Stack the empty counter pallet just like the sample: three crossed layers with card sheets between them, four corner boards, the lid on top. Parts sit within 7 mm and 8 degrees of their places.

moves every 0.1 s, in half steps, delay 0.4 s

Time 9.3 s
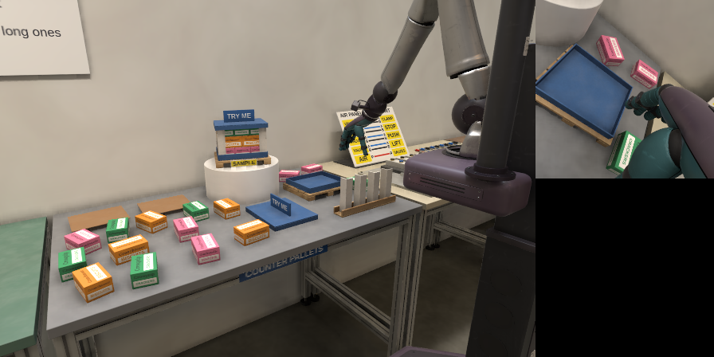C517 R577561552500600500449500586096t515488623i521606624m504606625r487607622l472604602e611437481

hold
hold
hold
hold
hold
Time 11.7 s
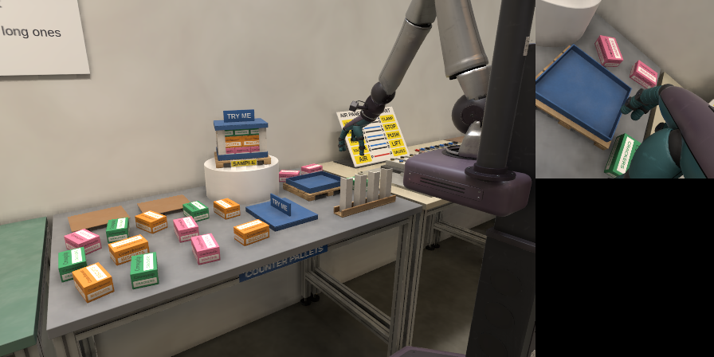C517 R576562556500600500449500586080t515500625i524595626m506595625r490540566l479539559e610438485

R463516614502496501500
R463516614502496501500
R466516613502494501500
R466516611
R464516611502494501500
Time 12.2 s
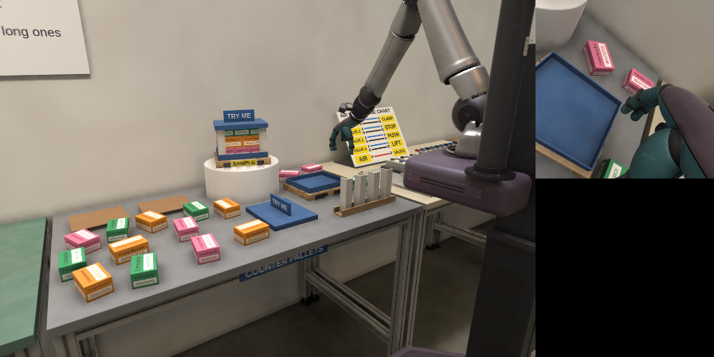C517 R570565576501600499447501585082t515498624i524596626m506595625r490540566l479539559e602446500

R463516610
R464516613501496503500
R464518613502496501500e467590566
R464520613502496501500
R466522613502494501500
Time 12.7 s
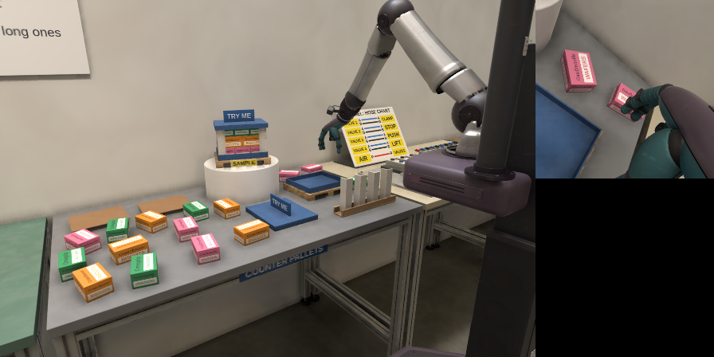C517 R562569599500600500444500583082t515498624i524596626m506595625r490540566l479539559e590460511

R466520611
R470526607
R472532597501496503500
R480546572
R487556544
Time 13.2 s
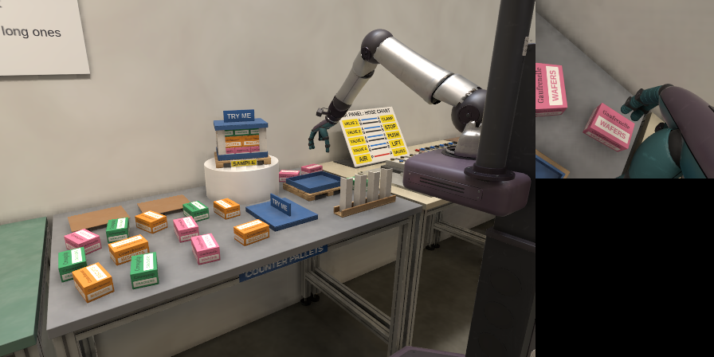C517 R555573622501600500441500581082t515498624i524596626m506595625r490540566l479539559e585480525

R494558521
R499550508
R501538503
R502526501500498500500
R503516499
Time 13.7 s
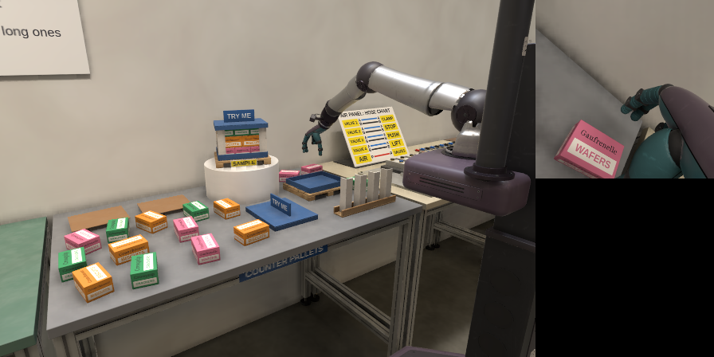C517 R551582636500600500440500580082t515498624i524596626m506595625r490540566l479539559e586500535

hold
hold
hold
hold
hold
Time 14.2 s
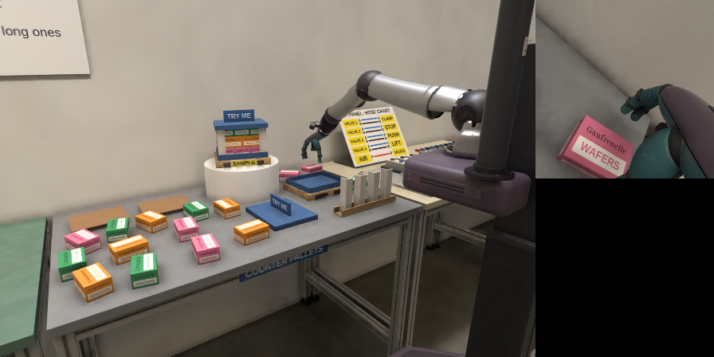C517 R551588637500600500439500579082t515498624i524596626m506595625r490540566l479539559e586504536

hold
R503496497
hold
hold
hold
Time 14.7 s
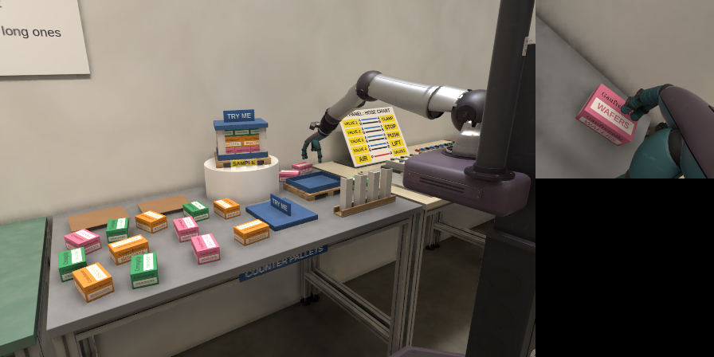C517 R551588637500600500439500579082t515498624i524596626m506595625r490540566l479539559e586504536

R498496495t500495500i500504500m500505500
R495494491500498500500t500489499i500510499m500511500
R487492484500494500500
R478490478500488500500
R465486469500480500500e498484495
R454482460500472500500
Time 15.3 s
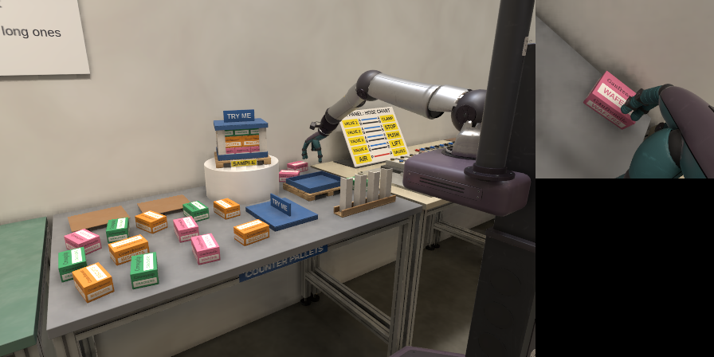C517 R551588637500600500439500579089t515495624i524599626m506598625r490540566l479539559e586503536

R447482455502466501500
R446484452502460501500
R445490454500458500500
R445496454500458500500
R447504455500458500500
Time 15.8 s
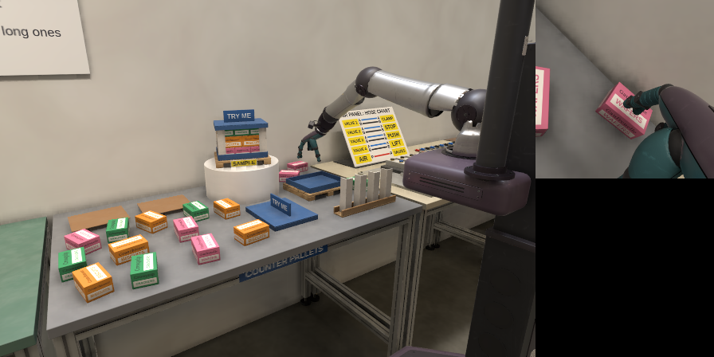C517 R545586631500600500430500571096t515488623i524605624m506606625r490540566l479539559e585500534

R449510456499458502500
R449516456499460502500
R452518457499464502500
R460518460500472500500
R470512468500480500500
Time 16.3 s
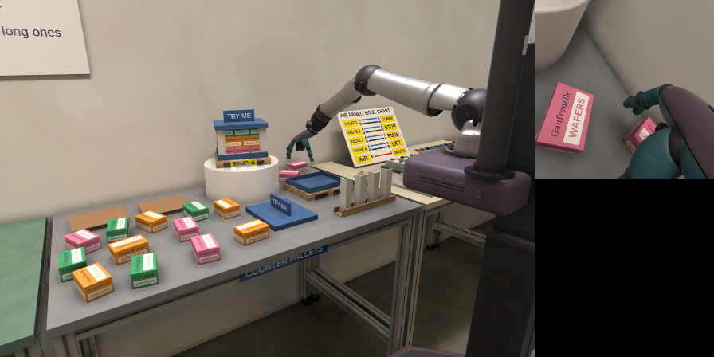C517 R533585623500600501412500548096t515488623i524605624m506606625r490540566l479539559e584501534

R479508477500488500500
R487506484499492502500
R493504491
hold
R501498498500500500500
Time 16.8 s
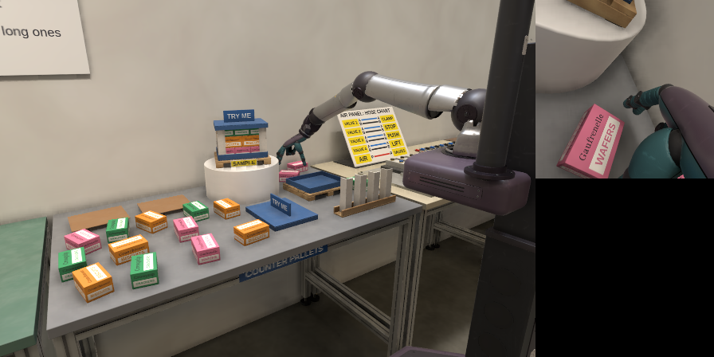C517 R524588615500600500404500529096t515488623i524605624m506606625r490540566l479539559e582505534

hold
hold
hold
R503504499
R503510499
R503518499
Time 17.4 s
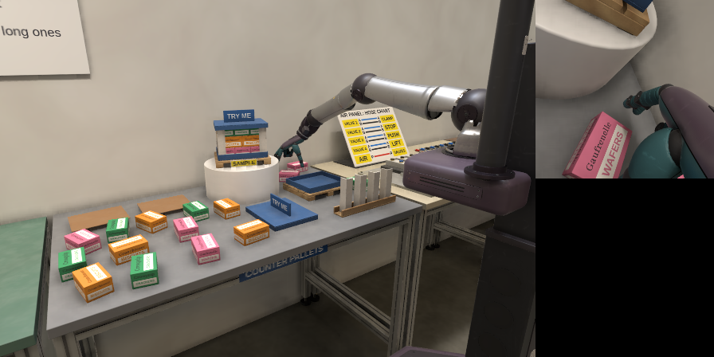C517 R522589614500600500404500526096t515488623i524605624m506606625r490540566l479539559e582506534

R503522499
R503526497
R503530497
R503530499500500500500
R503530499
R503526499
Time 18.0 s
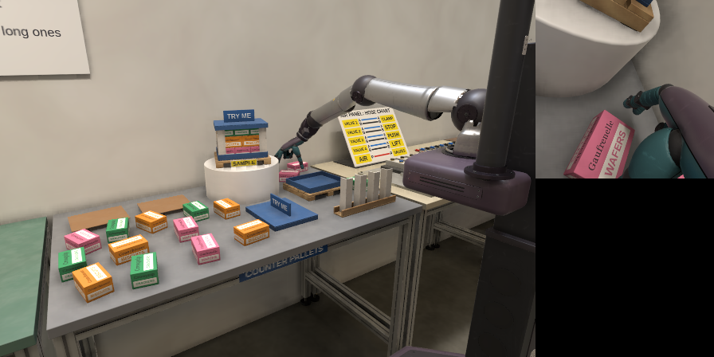C517 R522592614500600500404500526096t515488623i524605624m506606625r490540566l479539559e582509534

R503518499
hold
R503504499
hold
hold
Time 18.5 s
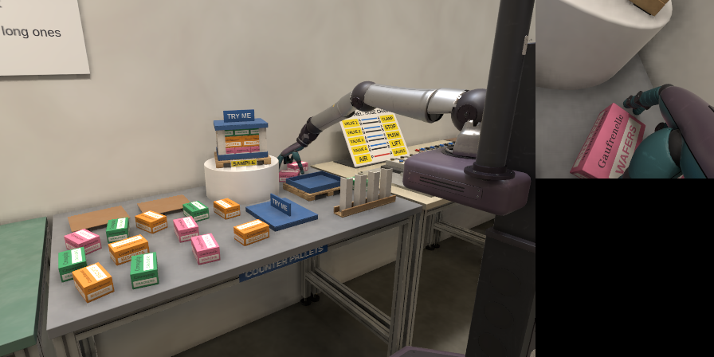C517 R522598614500600500404500526096t515488623i524605624m506606625r490540566l479539559e583513535

hold
Rt500510502i500495501m500495500
hold
Rt500508501m500495500
Rt500501500i500504499m500495500
Rm500495500
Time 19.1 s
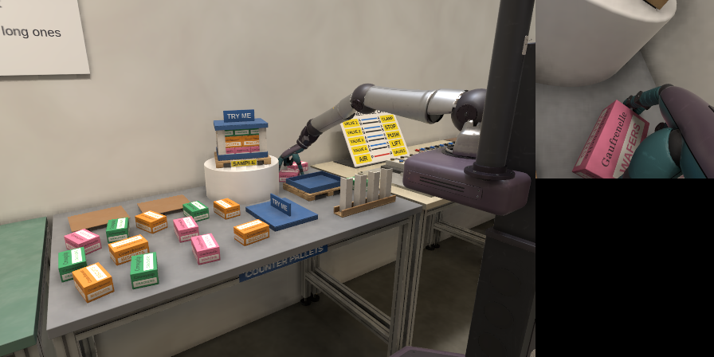C517 R522599614500600500404500526096t515488623i524605625m506606625r490540566l479539559e583514535

Rm500495500
Rm500495500
Rm500495500
Rt500504501i500499500m500499500
Rt500510502i500497501m500498500r500501498l500500499
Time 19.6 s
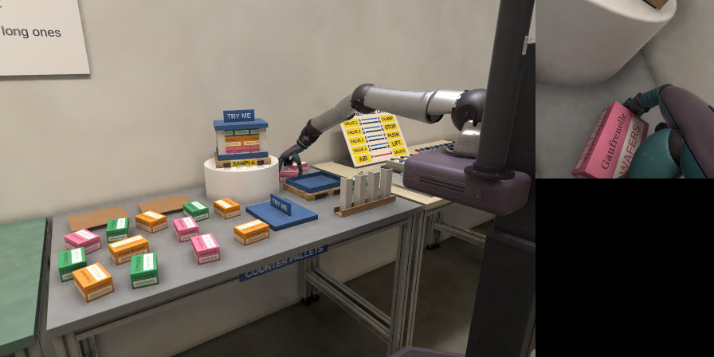C517 R522599614500600500404500526091t515494624i524603625m506596625r490540566l479539559e583514535

Rt500514502i500495502m500496500r500500497l500500497
Rm500494500r500500497
Rm500492500r500500497l501501497
Rt499509501r500500497
Rr500500497l501501498
Rr500501497l500500498
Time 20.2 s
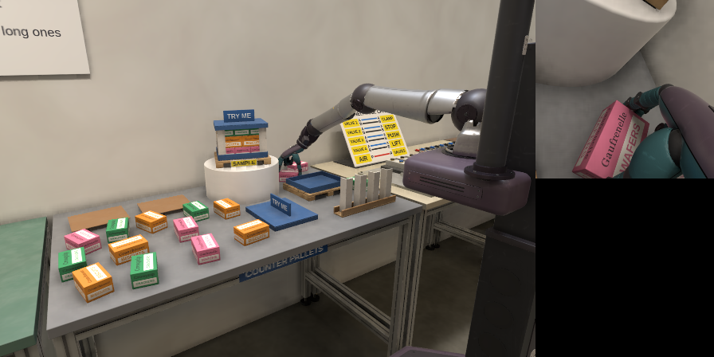C517 R522599614500600500404500526085t516498625i524600626m506596625r490540563l479539557e583514535

R501496498
R501490496r500501497l500500498
R501482496
R503470499
R503456499t500509501r500501499l500501499e506474500
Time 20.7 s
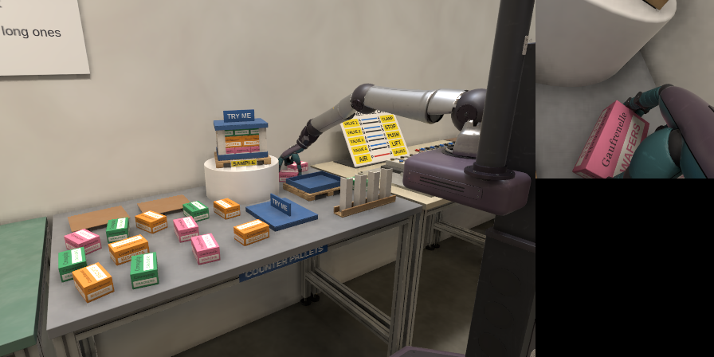C517 R522599614500600500404500526085t515498625i524600626m506596625r490541559l479540554e583514535

R505440498
R509422488
R514412469r499501499l500501499
R520416445500504500500
R527434422498516499500
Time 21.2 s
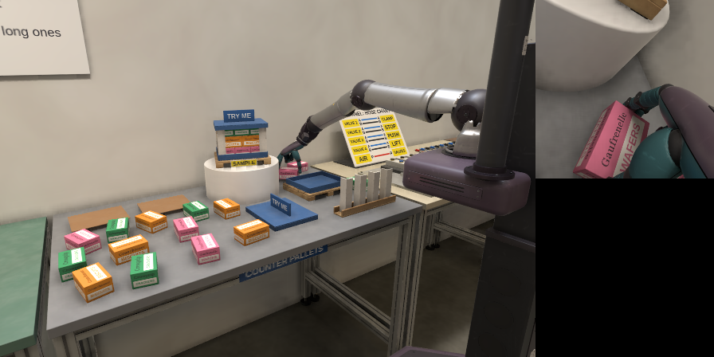C517 R522594614500600500404500526085t515499625i524600626m506596625r490542557l478541552e583509535

R533456408498530499500
R533476406498538499500
R533490412501542498500e494404429
R530498419501542498500
R528498425501544498500
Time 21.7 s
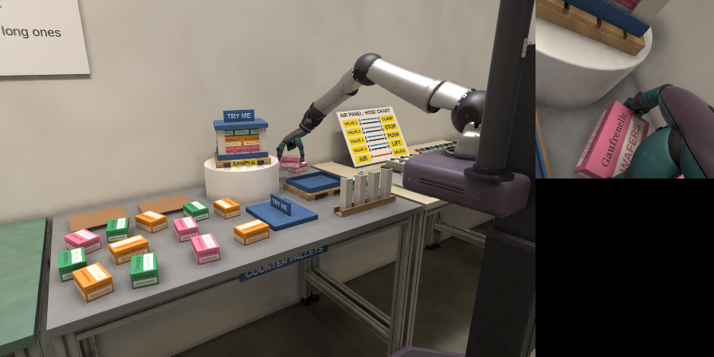C517 R526579602500600500407500536085t515499625i524600626m506596625r489542556l478542551e581486525

R527498427498544499500
R530498426498544499500
R530498426498544499500
R531498422500544500500
R531498418500542500500e502456441
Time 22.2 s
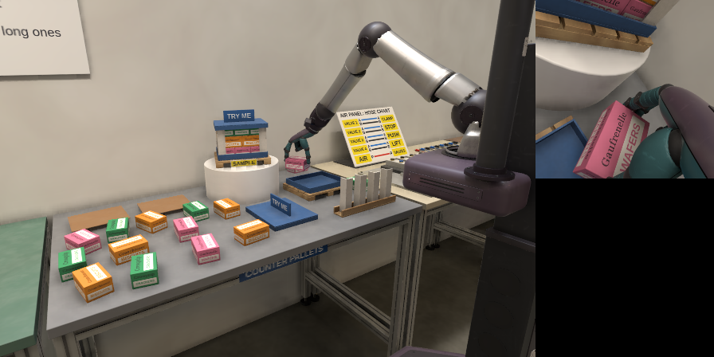C517 R531578587500600500420500560085t515499625i524600626m506596625r489542556l478542551e580469511

R532506416500538500500e523458468
R532518420499530497500e557464519
R529526438499522497500e578480559
R519532462
R509530482
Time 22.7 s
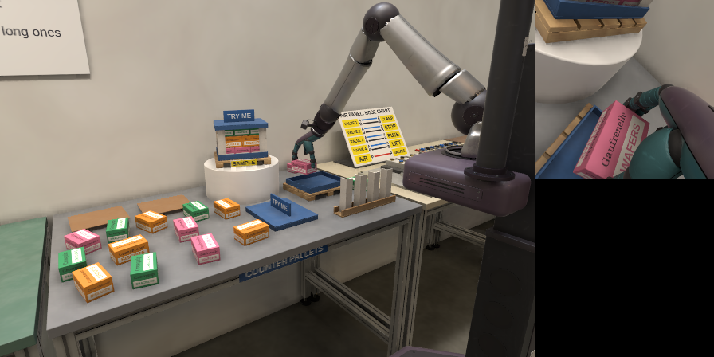C517 R536578572499600500441500581085t515499625i524600626m506596625r489542556l478542551e581459500

R501528492
R501520496
hold
hold
R503500499
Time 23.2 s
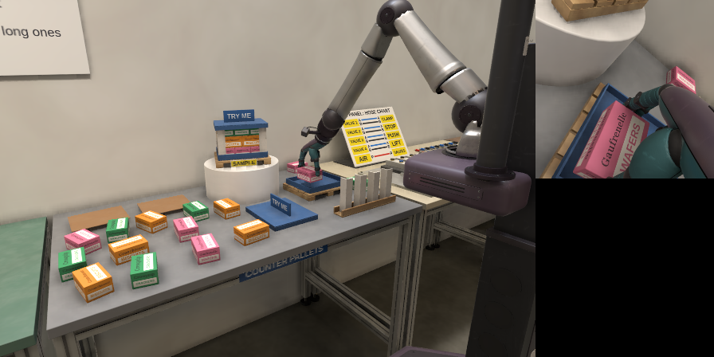C517 R539584564501600500449501586085t515499625i524600626m506596625r489542556l478542551e592458510

hold
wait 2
R504504500501500503500
R506510500500500504500
R506516500
R506518502500500504500
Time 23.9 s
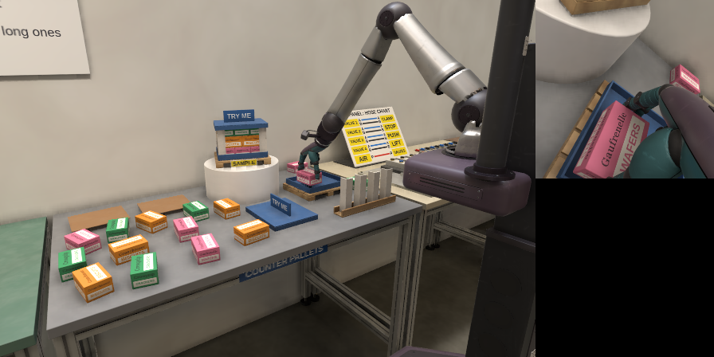C517 R539585564501600499449501586085t515499625i524600626m506596625r489542556l478542551e593459512

R504518501500500504500
R503520499
R503518499
R501516498
hold
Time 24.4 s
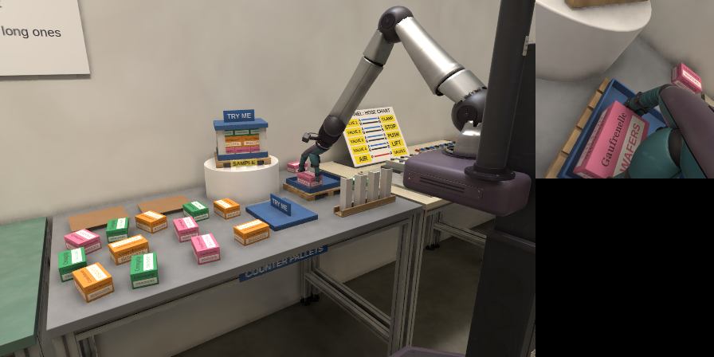C517 R539589564498600500449499586085t515499625i524600626m506596625r489542556l478542551e596462518

hold
hold
R503500499t500506500i499499500m500494500
Rt500502500i500499500m500498500
Rt500499500i500501500m500501500
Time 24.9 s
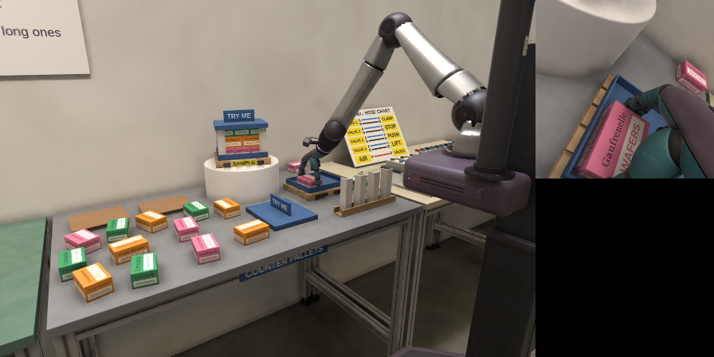C517 R539592564497600500449499586085t515498625i523599626m506596625r489542556l478542551e597464521

Rt500497500i500504499m500503500
Rt500496500i500503499m500505500
Rt500492499i500503499m500509500r500500503l501498503
Ri500504499r500499504l501497504
Rt500496499i500505498r501498507l500499503
Ri500502499r500500504l501498503
Rr500500504l501498503
Rr500500502
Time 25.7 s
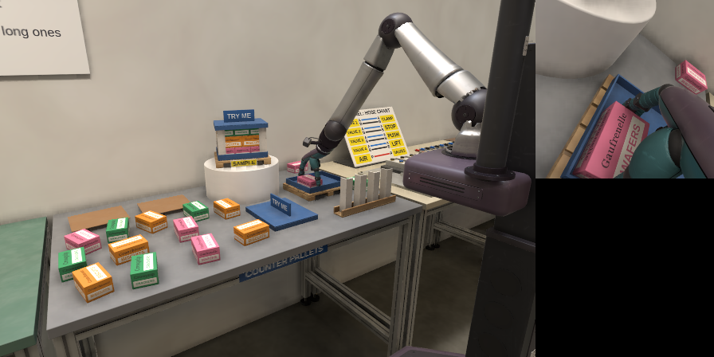C517 R539592564497600500449499586096t515491624i524603625m506604625r490542557l478541553e598464521

R502492501r500500502l500500502
R503486499r500500502
R504476500
R505466498r500499501l500501501
R505450498
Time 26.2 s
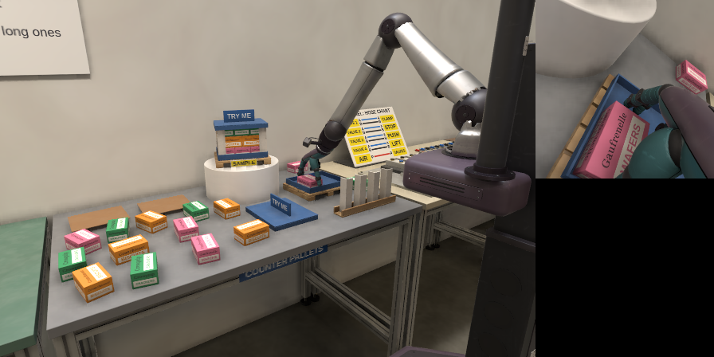C517 R539592564497600500449499586096t515488623i524606624m506607625r490541564l479538557e598464521

R503436497l500500501
R506436500e483454431
R510442502e478462431
R513450505498500499500e477470435
R514454508
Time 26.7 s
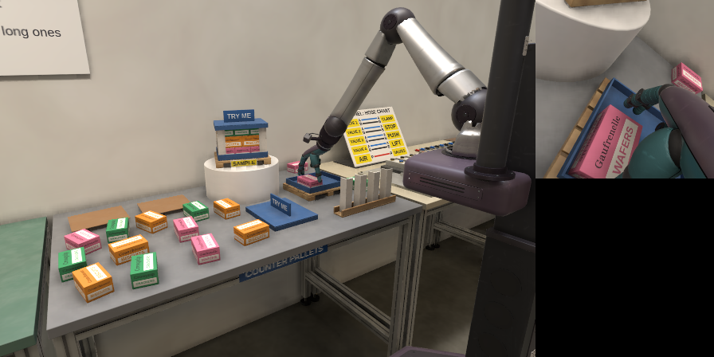C517 R540584564497600500449499586096t515488623i524606624m506607625r490540566l479539559e598459515

R516454513500502500500e492478456
R532456528500514500500
R552458542501526498500
R568466551499536497500
R570474552500538496500
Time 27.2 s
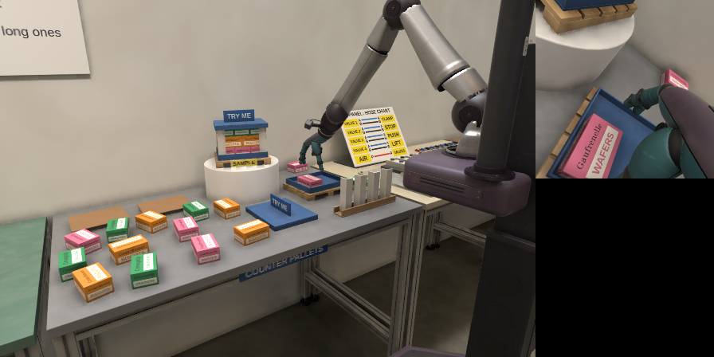C517 R541575565498600499449500586096t515488623i524606624m506607625r490540566l478539559e594452503

R560482543500534496500
R548486536501526498500
R536488527501518498500
R527490517
hold
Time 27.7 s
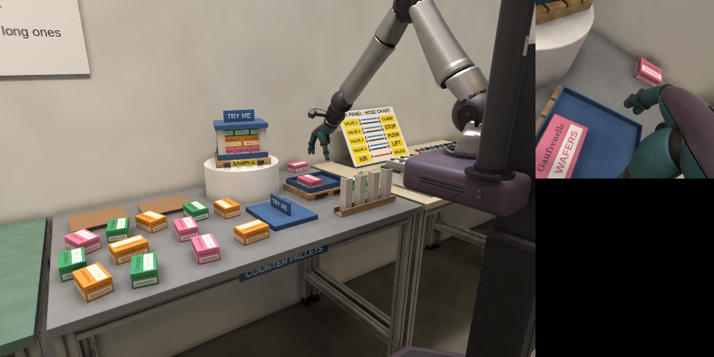C517 R551568573499600500466500594096t515488623i524606624m506607625r490540566l478539559e603449505

R509496504500502500500
hold
hold
hold
B500501499
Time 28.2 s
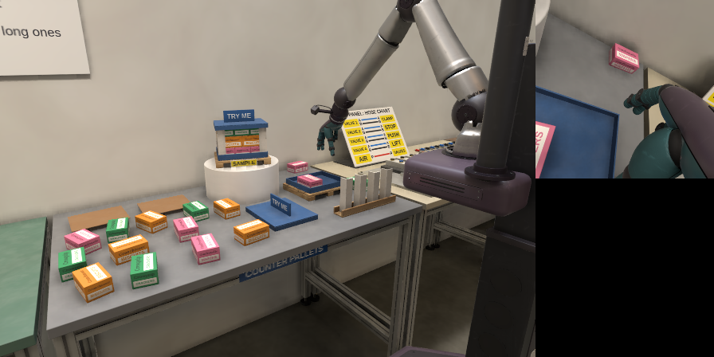C517 R558566578500600500476500597096t515488623i524606624m506607625r490540566l478539559e605449506

B505508492
B514520480
B524532466
B530540458
B532542456
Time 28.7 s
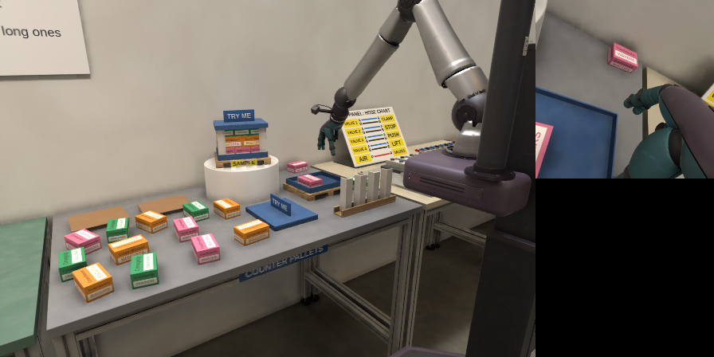C517 R558565579500600500478500598096t515488623i524606624m506607625r490540566l478539559e604449506

B528537461
B521527470
B510514484
hold
hold
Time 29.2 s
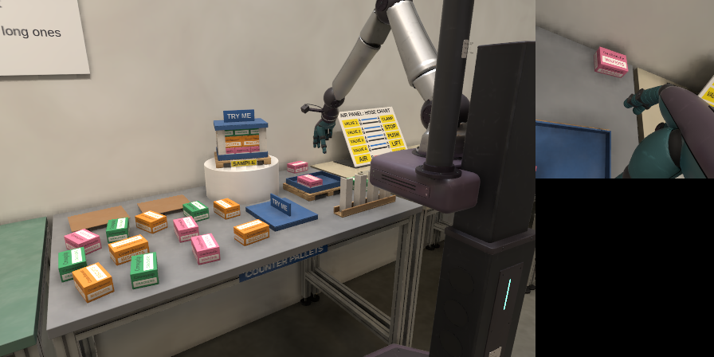C517 R552566592500600500491500600096t515488623i524606624m506607625r490540566l478539559e588449514

hold
hold
hold
hold
hold
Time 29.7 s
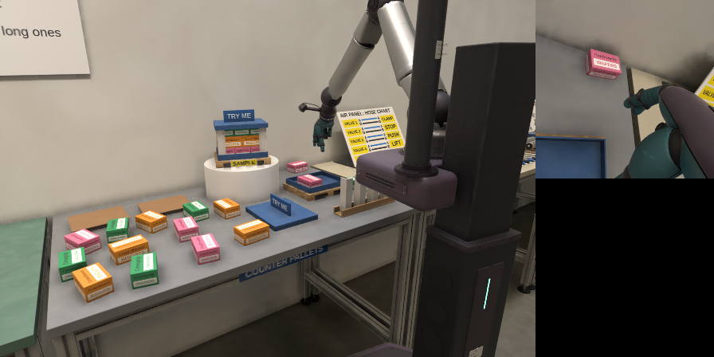C517 R553566594500600500494500600096t515488623i524606624m506607625r490540566l478539559e586448515

R501500504500502500500
R498502512502504502500
R493506523501508504500
R491508533503512507500
R487510551506522511500
R483514564507530514500
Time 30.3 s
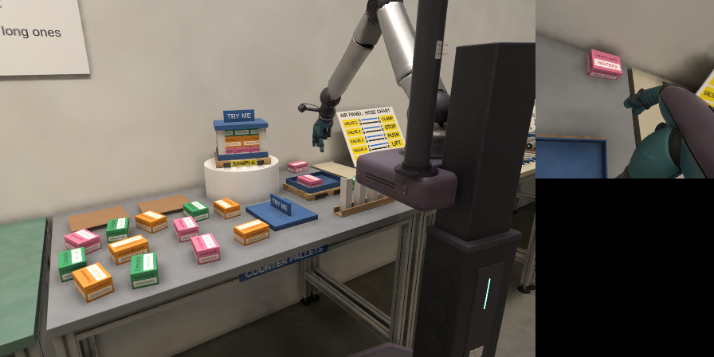C517 R552566595500600500494500600096t515488623i524606624m506607625r490540566l478539559e586449516

R481514574508536518500
R481514574508540518500
R483514570510540519500
R483514564510542519500
R481514559510540520500e460546526
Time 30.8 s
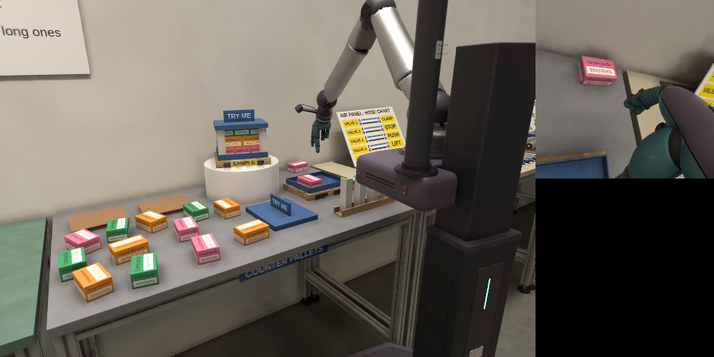C517 R549568604494600503507497600096t515488623i524606624m506607625r490540566l478539559e580455521

R482514558510540520500
R484514558510540520500
R486514558510542519500
R483514560510542519500
R483514562510542519500
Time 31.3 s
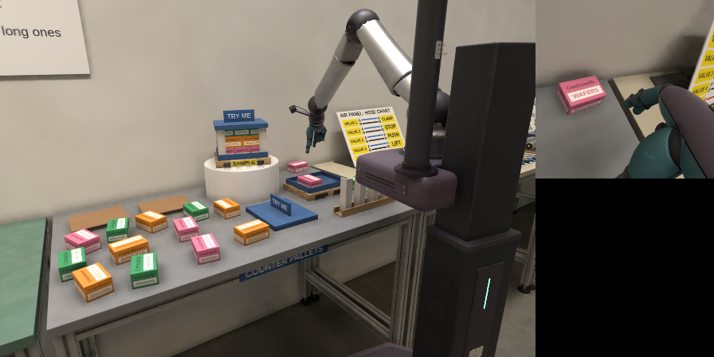C517 R545571618483598512535494593096t515488623i524606624m506607625r490540566l478539559e572463526

R478516565510540520500
R479516569508540520500
R478520577508540520500
R477528581508538518500e491606551
R479542571507528514500
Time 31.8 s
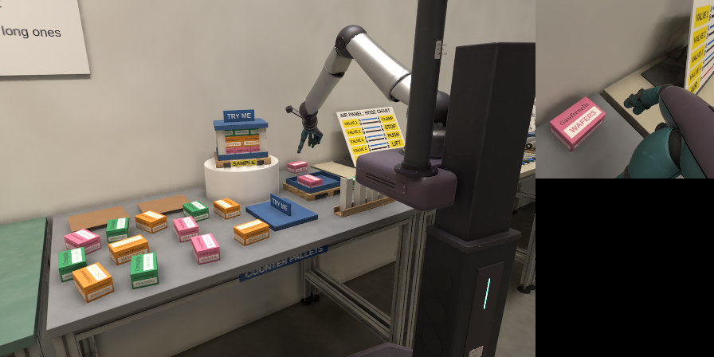C517 R541574631476594525561495579096t515488623i524606624m506607625r490540566l478539559e566474532

R484554556504518509500
R492556537
R497550522
R500538510
R501526506
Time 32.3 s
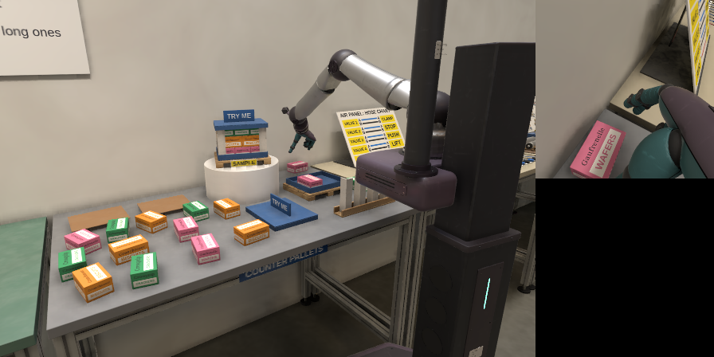C517 R536580647472589536579499561096t515488623i524606624m506607625r490540566l478539559e564494541

hold
hold
hold
hold
R504502499
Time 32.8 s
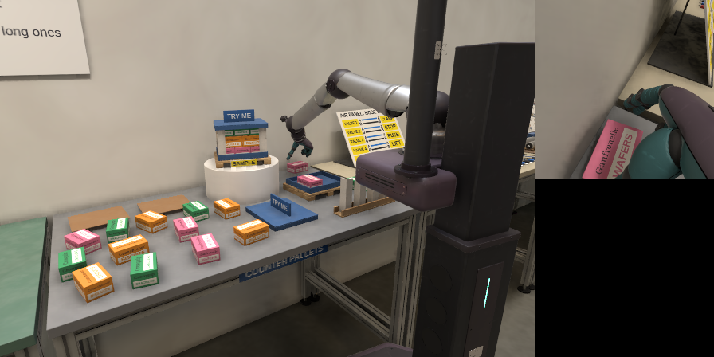C517 R535589652472588538581500559096t515488623i524606624m506607625r490540566l478539559e563503543

R506508501
R506516501
R506522501
R504526499
R504530499
R504530501
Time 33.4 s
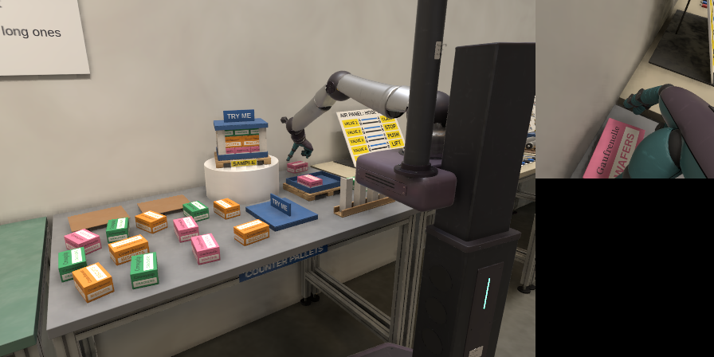C517 R535590652472588538581500559096t515488623i524606624m506607625r490540566l478539559e563505544

R504528501502500498500
R504524501
R502518500
hold
R502504498
